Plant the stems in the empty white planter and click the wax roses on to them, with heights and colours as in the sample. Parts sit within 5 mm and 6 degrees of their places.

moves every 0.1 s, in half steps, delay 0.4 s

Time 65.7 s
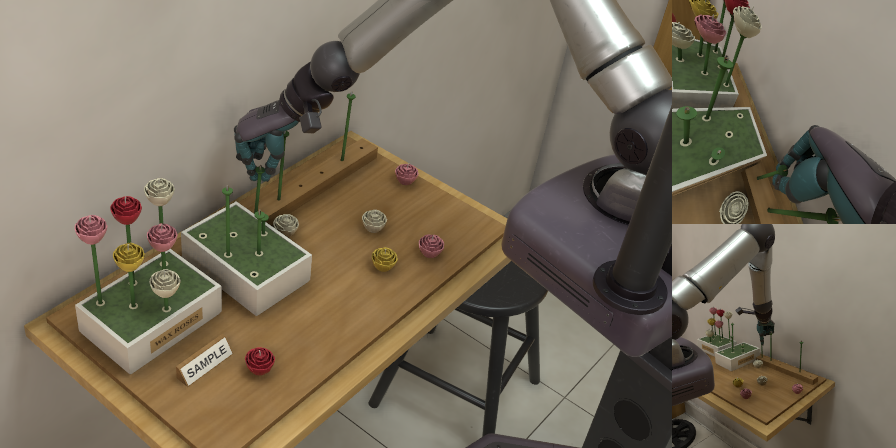C540 R482733560500600500400500506000t515535625i516552626m507544568r490541561l479540555e569616561

Ri499507500m500500502r500500502
Rm500500502r500500502l501499502
Rr500500502
Rm500500502r500500502l500500501
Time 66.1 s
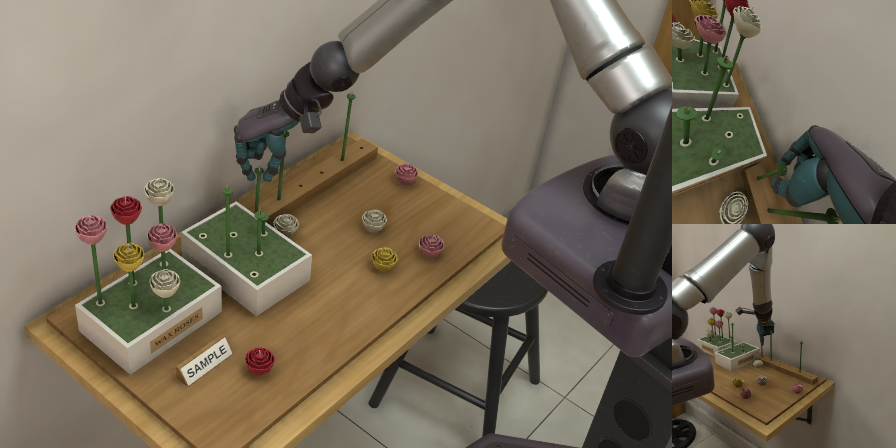C540 R482733560500600500400500506007t515529625i516559626m507544569r490540562l478540556e569616561

Rm500500502l500500501
Ri500500499
hold
hold
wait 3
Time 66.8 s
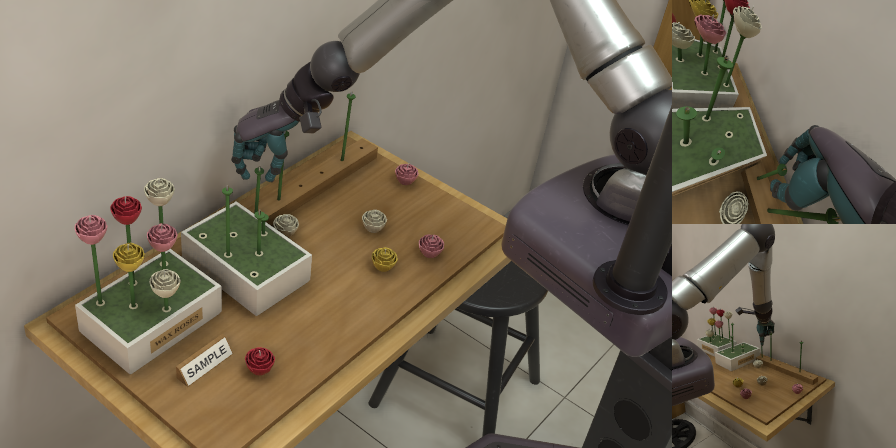C540 R482733560500600500400500506013t515527624i515566625m507544574r490540566l479539560e569616561

R505498496
R505498492t500505500i500496500
R505498492
hold
Rt500504500i501496500
Rt500504500
Rt499504500i500496500
Rt500504500i500496500
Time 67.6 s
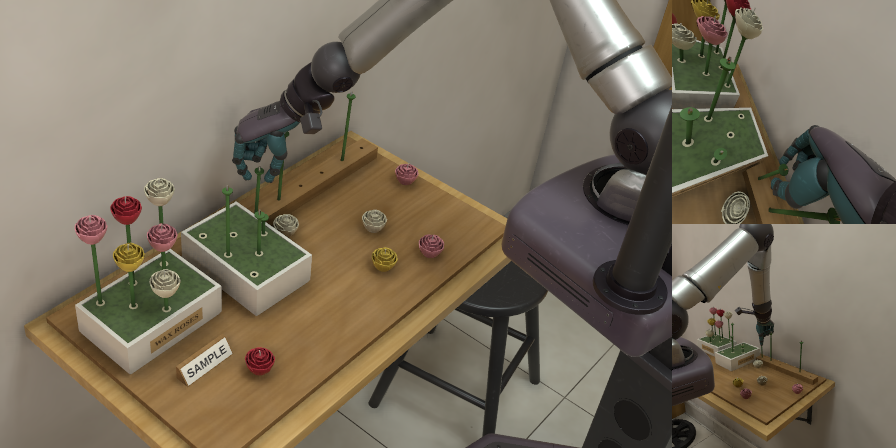C540 R482733559500600500400500506008t515530624i515563625m507544574r490540566l479539560e569615560

Rt500504500i500496500
Rt500504500i500496500
Rt500504500i501496500
Rt500502499i500497499
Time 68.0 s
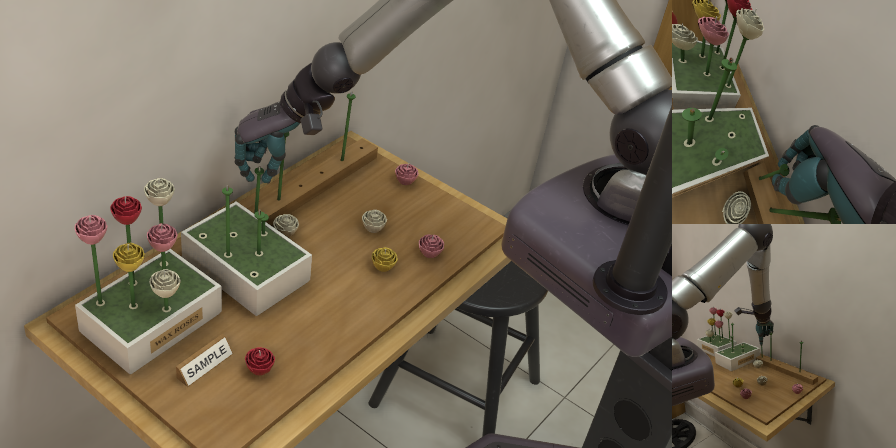C540 R482733559500600500400500506001t515535624i516559625m507544574r490540566l479539560e569615560

Rt501503498i501496498m500500498r500501498l500500498
R504500499t501506498i501494498m500500497r500500497
Rt500506499m500500497r500500497l501500497
Rm500500497r500500497l501501498
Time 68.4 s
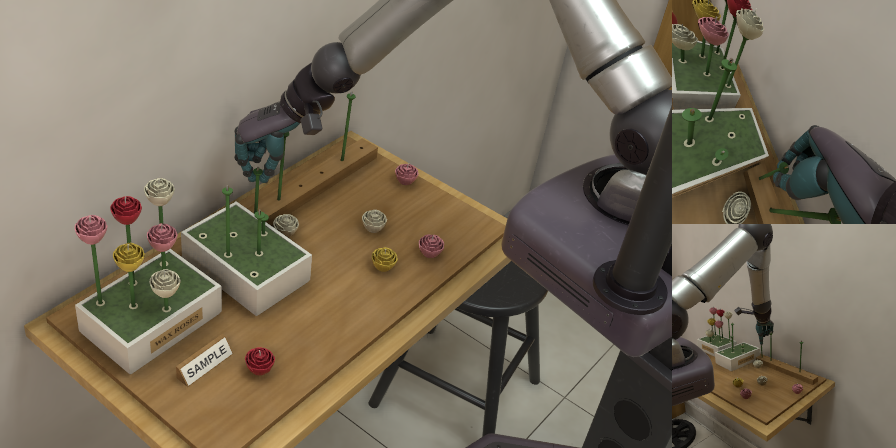C540 R482733559500600500400500506000t515538625i516556626m507544574r490540566l479539560e569615560

hold
hold
Ri501494498m500500499r500501498l500500499
Rt501505498m500500499
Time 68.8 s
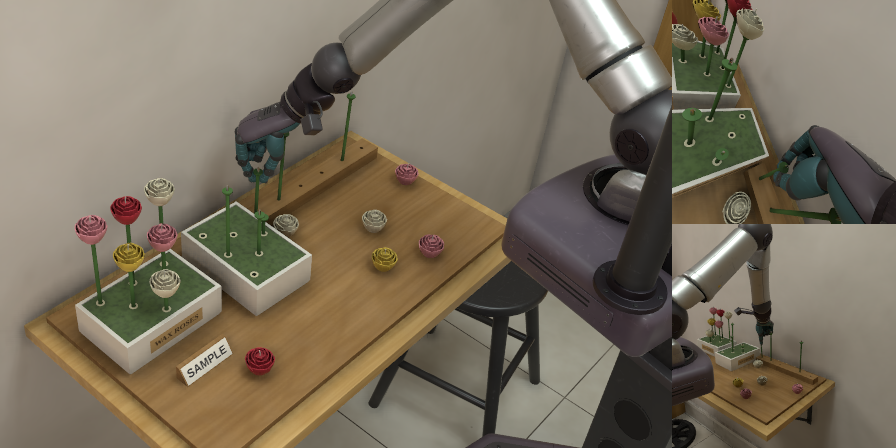C540 R482733559500600500400500506000t515539624i516556626m507544571r490540563l479539557e569614560

Rt500503499i500497499r500500499
Rt500500501i500501500m500500501r500499501l500500501
Rt500498500i500502500m500500501
Rt500496500i500504500
Rt500489499i499510500m500500501r500500502l500500501
Rm500500502l500500502
Ri499505500r500500502
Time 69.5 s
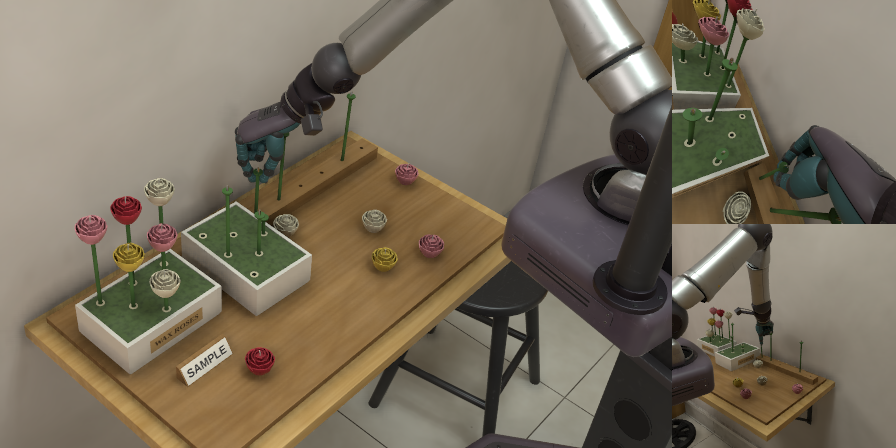C540 R483733559500600500400500506000t515539625i516556626m507544569r490541561l479540555e568614559

Rm499500502r500500502l500500502
Rm499500502r500500502
Rr500500502
Rm500500502l501499501
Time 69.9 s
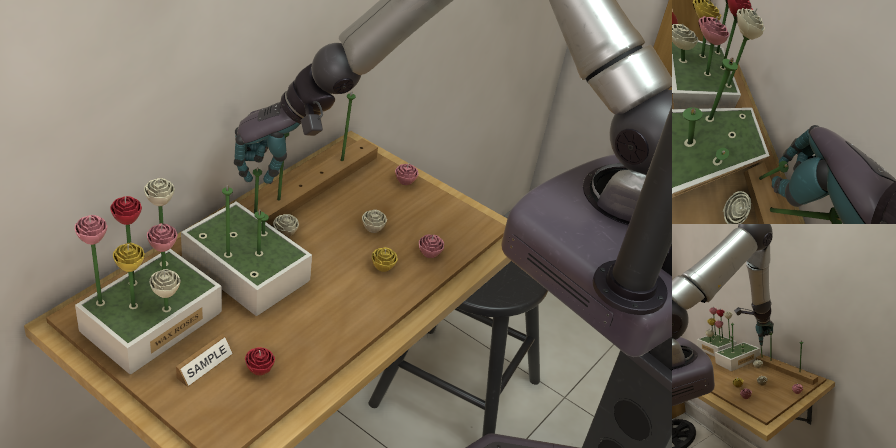C540 R483733559500600500400500506010t515530624i515565626m507544570r490540563l478540557e568614559

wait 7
R500498494
R496498491t500504500i500494500
R496498491
Rt501504500i501493499
Rt500504500i501494500
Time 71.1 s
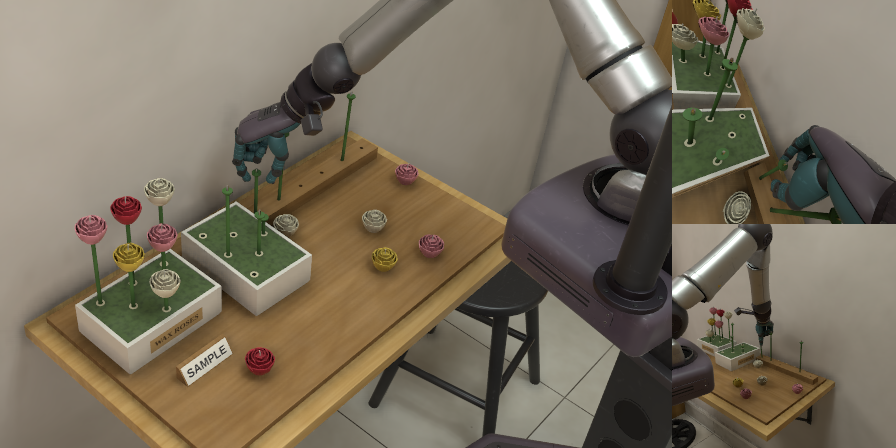C540 R483733559500600500400500506013t515527624i515566626m506544574r491540566l479539560e568614559

Ri501495500
Rt500503500i500495500
Rt500504500i500494500
Rt500504500
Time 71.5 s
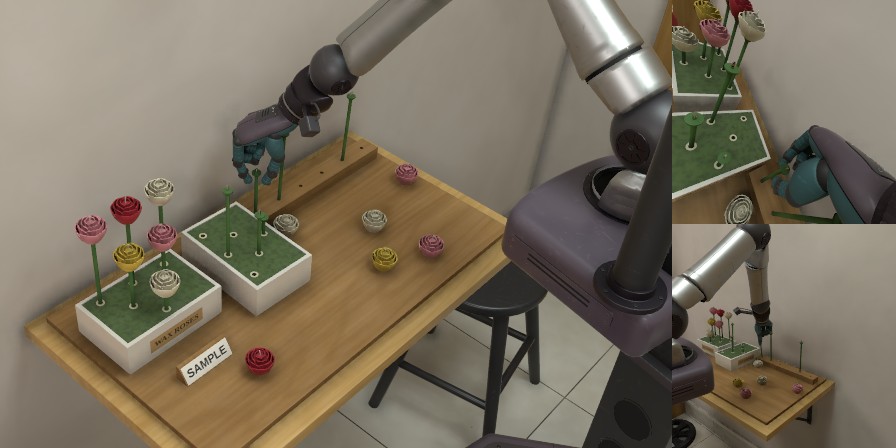C540 R482733557500600500400500506005t515531624i516559625m506544574r491540566l479539560e567614558

Rt500504500
Ri501495498
Rt500505498i501493497m500500497r500500497l500500498
Rt501505498l500500497
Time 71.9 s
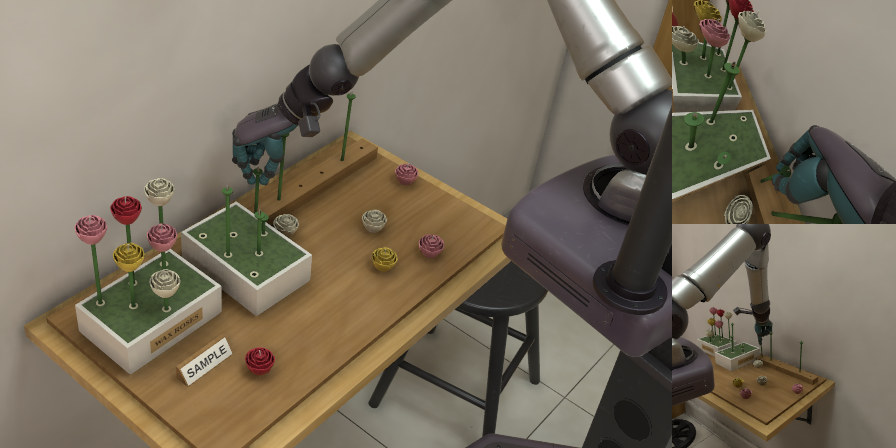C540 R482733557500600500400500506000t515535624i516554626m506544574r491540566l479539560e567614558

Rt501505498i501495499m500500497r500500497
Rm500500497r500500497l501500497
Rm500500497
Rm500500497r499501498l500501498
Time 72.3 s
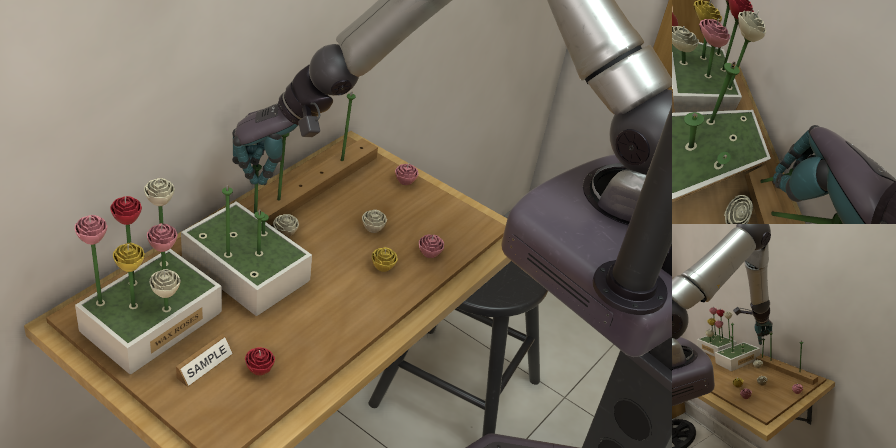C540 R482733557500600500400500506000t515538624i517549624m506544572r491540564l479539559e567614558

Rt500506499m500500497
hold
Rt500502499i499501500m500500501r500500501l500500501
Rt500495500i498513502m500500505r500500502l500500502
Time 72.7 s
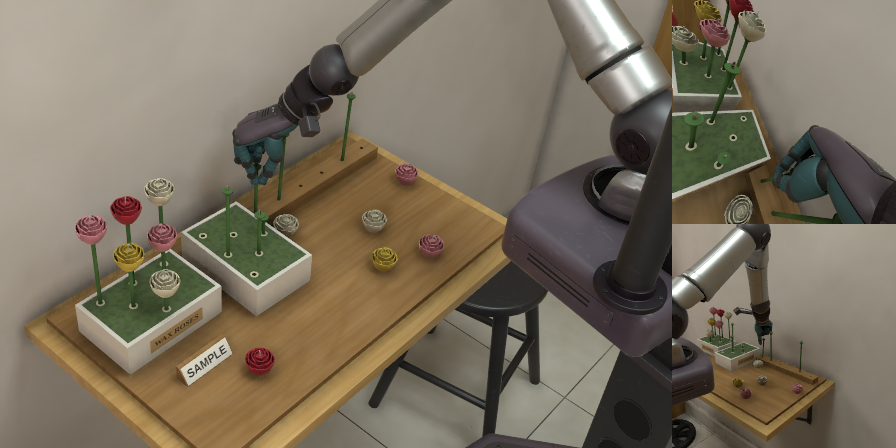C540 R482733557500600500400500506000t515537624i517549625m506544569r491540561l479539555e567614558

Rt500490500i498513500m500500507
Ri498516501r500500502l500500502
Ri499512499m500500503r500500502
Ri499506499r500500502l500500502
Rr500500502
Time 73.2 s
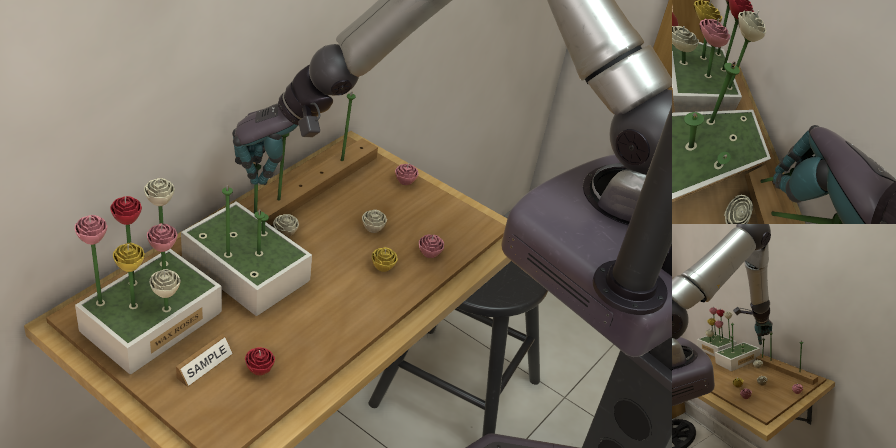C540 R482733557500600500400500506000t515536624i517550625m506544569r490541561l478540556e567614558

Rr500500502
Rl501500501
hold
Rl501499501
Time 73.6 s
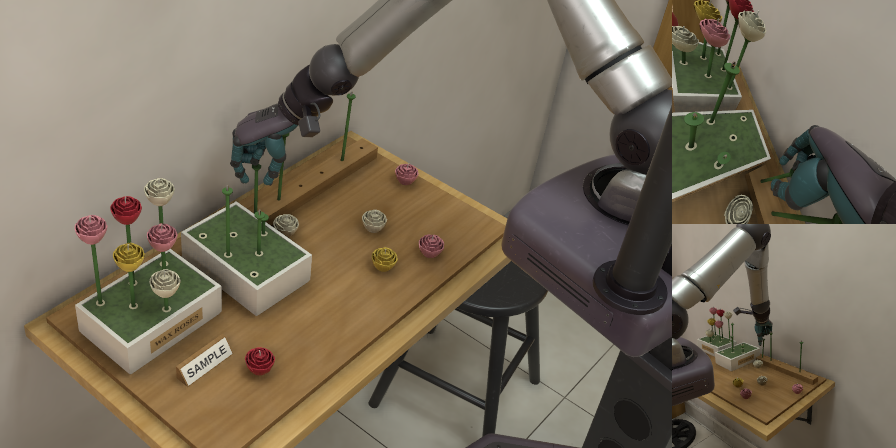C540 R482733557500600500400500506012t515528624i515566625m506544574r490541564l478540558e567614558

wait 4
R502498506t500504500i500497500
R502498512
R503498518t500501500i501500500
R503498518t501505499i501496499m500500498r500500498l500500498
R501498514t500501500i500499500m500499500r500499500l500500499
Rt500505499i500496499m500500498r500500499l500501499
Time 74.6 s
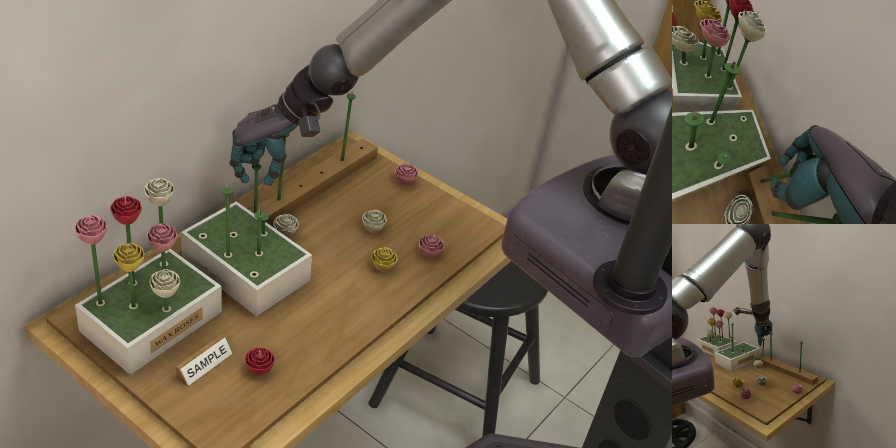C540 R482733557500600500400500506011t515528624i515565625m506544574r490540566l479539560e567614558

Rt500503499m500500497r500500497l500501498
Rt500498501i500501501m500500501r500500501l500500501
Rt500501500i500501500m500500502r500500501
Rt500503500i500498500m500500499r500501499l500500499
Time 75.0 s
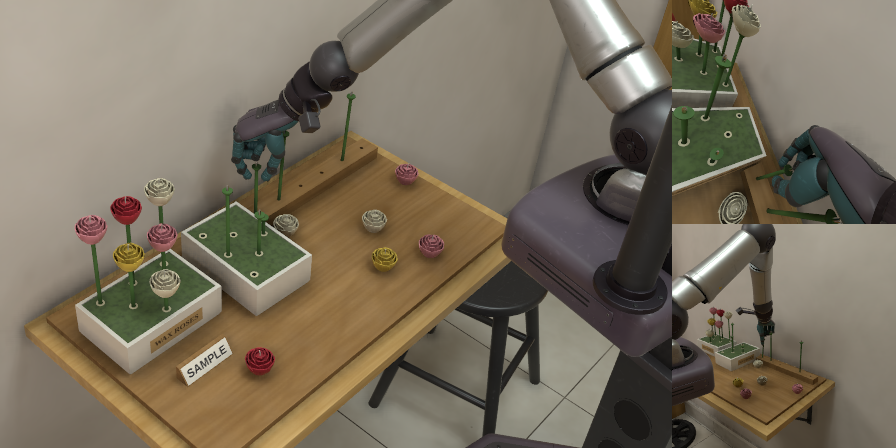C540 R482733560500600500400500506005t515533624i516562625m506544573r490540565l479539559e570616562

Rt500498500i499501500m500500501r500500501l500500501
Ri499502501
hold
hold
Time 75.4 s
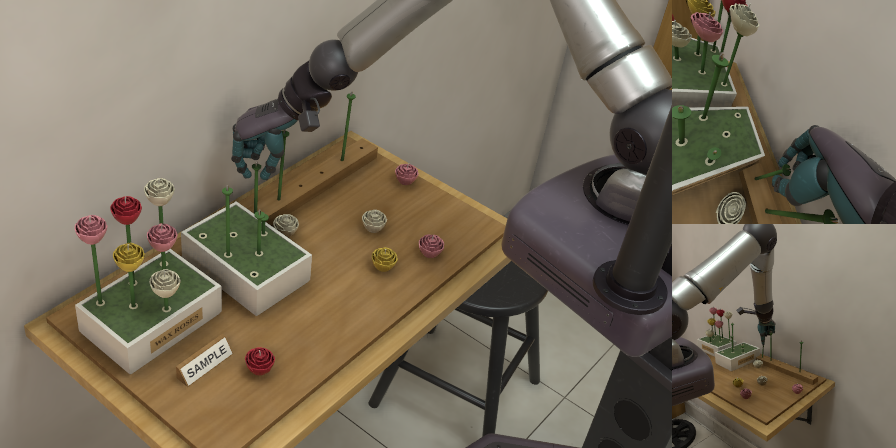C540 R481733561500600500400500506003t515534624i516561624m506543573r490540565l479539559e570617563

Rt500504500i501495500
hold
Rt500504500i501495500
Rt500504500i500495500
Ri500495500
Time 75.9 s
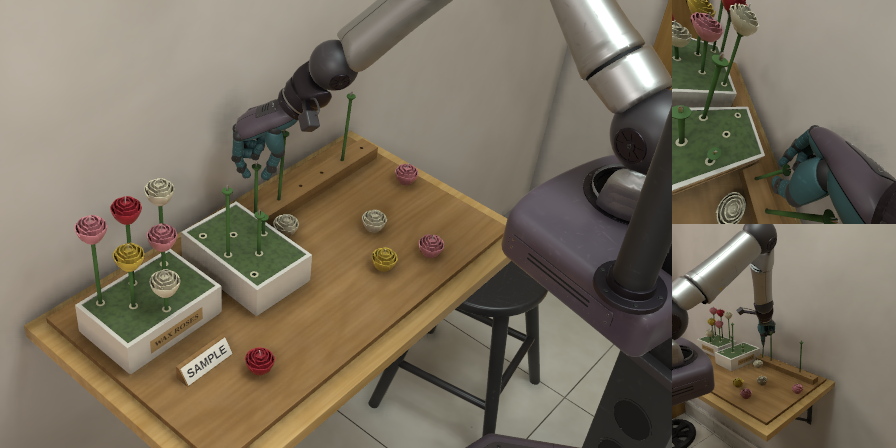C540 R481733561500600500400500506006t515532624i515563625m506543574r490540566l478539560e570617563

Rt500504500i500495500
Rt500502499i500497499
Rt500504498i501495497m500500498r500501498l501500498
Rm500500497r500500497
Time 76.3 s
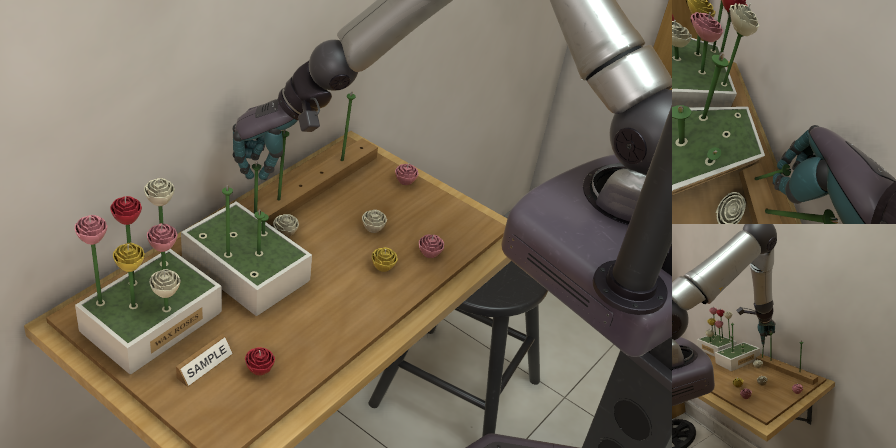C540 R481733561500600500400500506000t515536624i516557626m506543574r490540566l478539560e570617563

Rt500507498i501493498m500500497r500500497l501500497
Rm500500497r500500497
Rt501506499m500500497r500500497l500500498
Rm500500497r500501498l500501498
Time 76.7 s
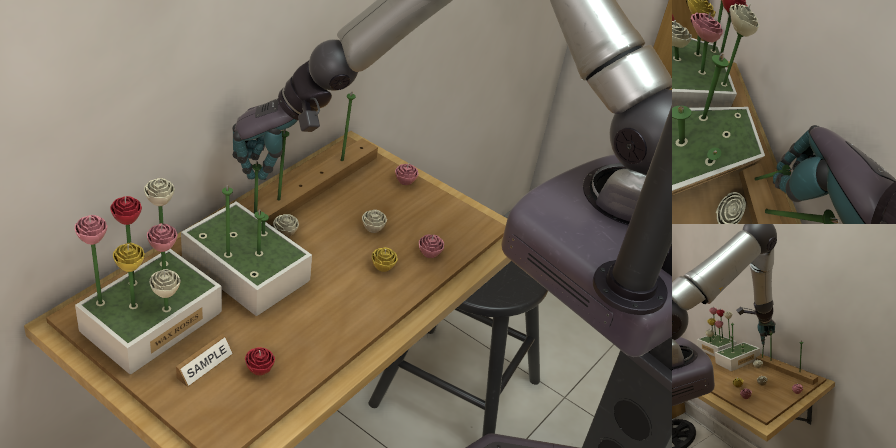C540 R481733561500600500400500506000t515537624i516555626m506543574r490540565l479539559e570617563

Rr500501498
Rm500501498l500501498
R504494499
R504488499
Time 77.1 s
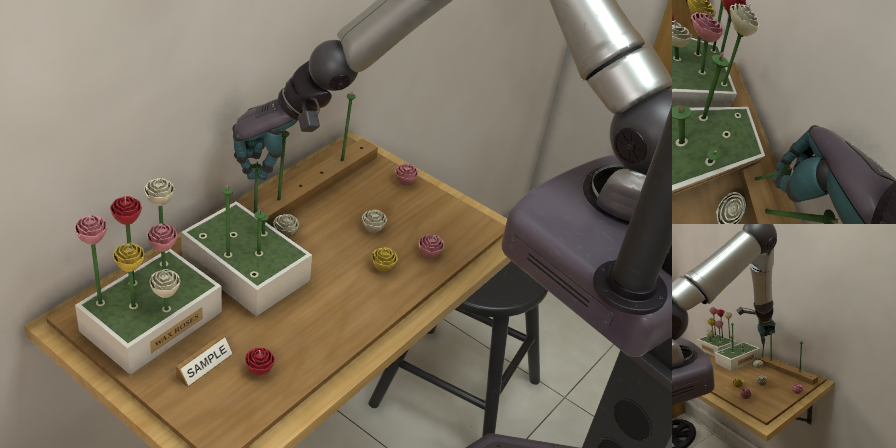C540 R481733561500600500400500506000t515538624i516554626m506543569r490540562l479539556e570617563

R504482499
R504478499
R502482499
hold
hold
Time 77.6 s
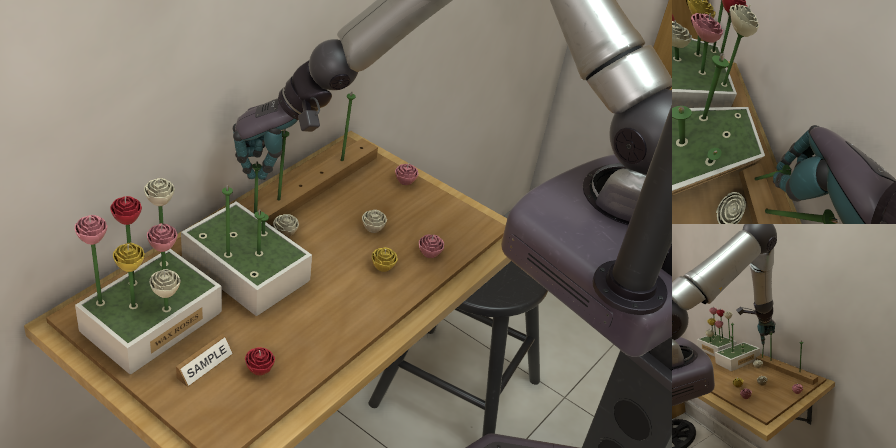C540 R482732561500600500400500506000t515538624i516554626m506544567r490541560l479540554e570616563

hold
R504496499
hold
hold
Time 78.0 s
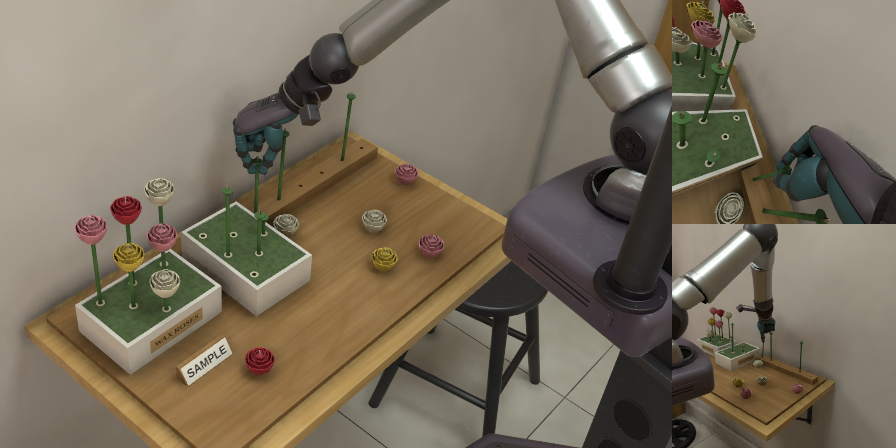C540 R482730561500600500400500506000t515538624i516554626m506544567r490541560l479540554e572616563

hold
R502480499
R501460497
R499434486
R494420468
R485420435e510458464
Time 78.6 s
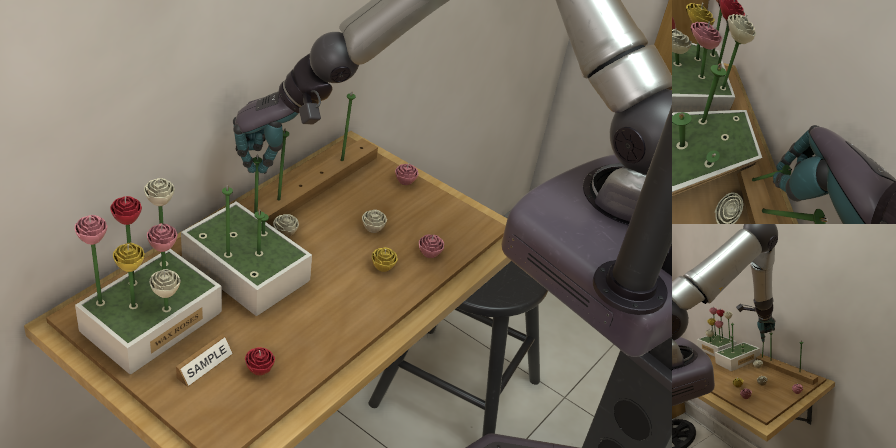C540 R482729561500600500400500506000t515538624i516554626m506544567r490541560l479540554e572615563

R476432404
R470454383
R470478383
R476500406
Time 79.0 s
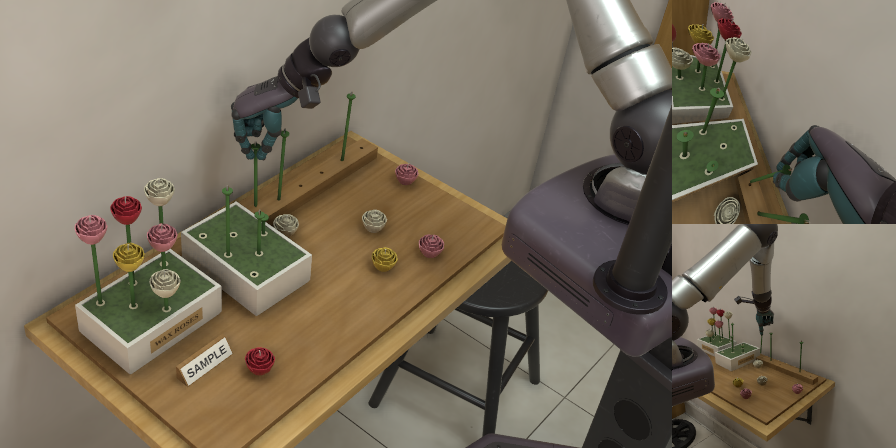C540 R481720558500600500400500506000t515538624i516554626m506544567r490541560l479540554e576612563

R485516439
R495516470
R499510487
hold
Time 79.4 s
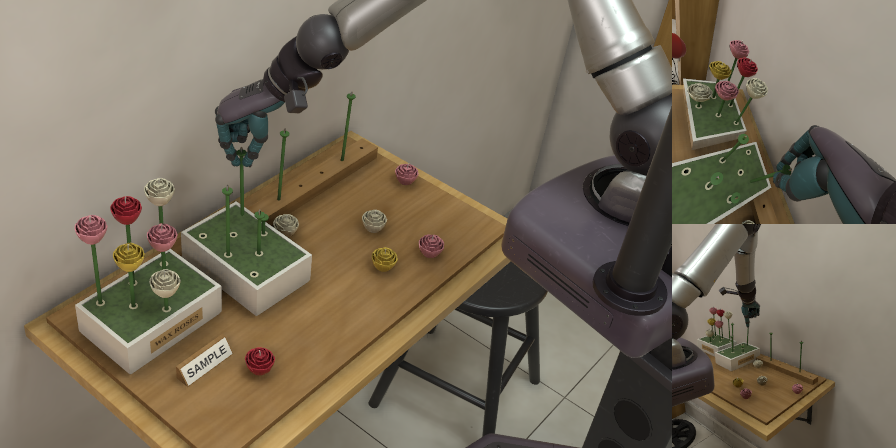C540 R476713541500600500400500506000t515538624i516554626m506544567r490541560l479540554e572605552

hold
hold
hold
hold
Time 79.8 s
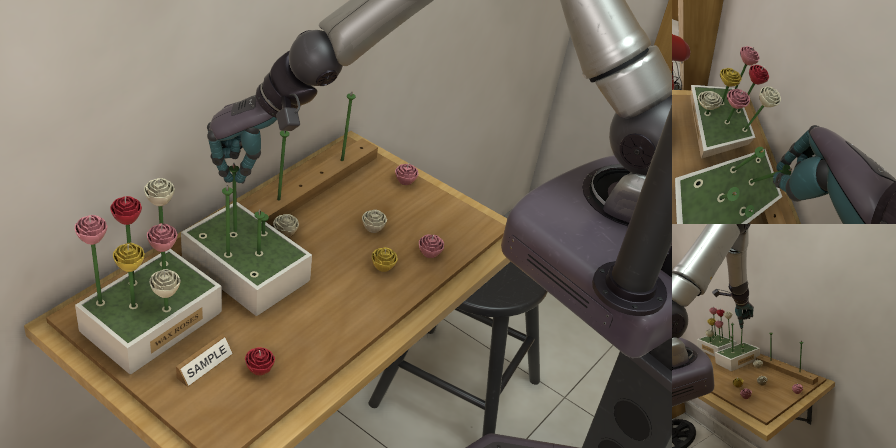C540 R474716535500600500400500506000t515538624i516554626m506544567r490541560l479540554e567604545

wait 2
R498506507
R496514512
R496514512
hold
R501506502
R502508499
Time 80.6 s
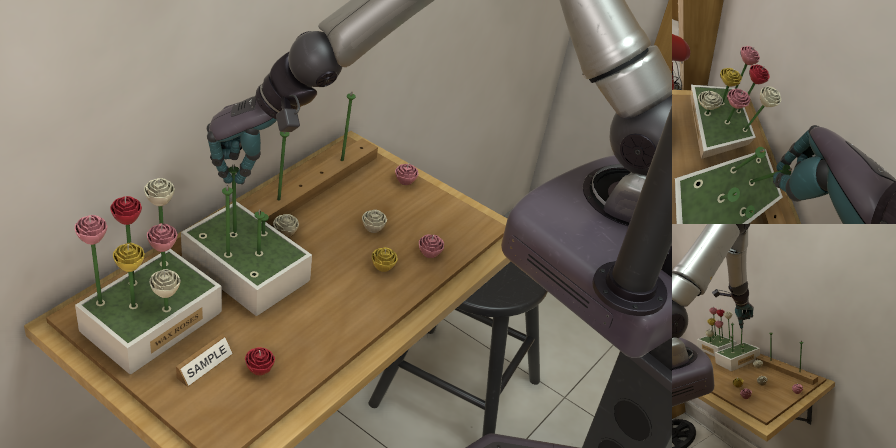C540 R474716536500600500400500506000t515538624i516554626m506544567r490541560l479540554e567604544

hold
hold
hold
hold
